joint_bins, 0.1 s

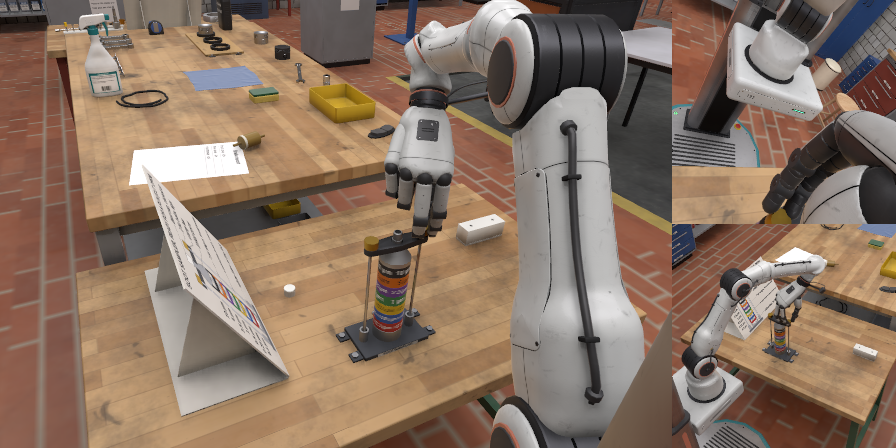R joints 16 30 77 -45 140 141, 528 -117 255, 0 0 -100, -87 50 0, 13, tips 20 48 176, 33 79 178, 8 86 178, -14 61 79, -31 59 72. Torso joints 505. Base. Camera -100 295 725, 78 -30 -55, -34 -94 3

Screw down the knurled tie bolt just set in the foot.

128 128 128 128 128 128 29 128 123 129 129 131 129 128 132 129 128 128 128 128 128 128 128 128 128 128
